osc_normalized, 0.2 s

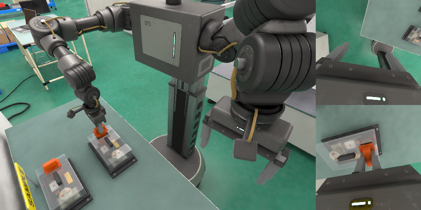R 453 -89 111, 0 0 -100, -11 -99 0, 18. L 421 455 407, 0 0 -100, 0 -100 0, 110. Base. Camera 662 484 719, -55 -52 -65, -68 74 -2

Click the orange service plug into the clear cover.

[0.005, 0.000, -0.032, 0.000, 0.000, 0.000, 0.99, 0.000, 0.000, 0.000, 0.000, 0.000, 0.000, -1.00, 0.000, 0.000, 0.000]
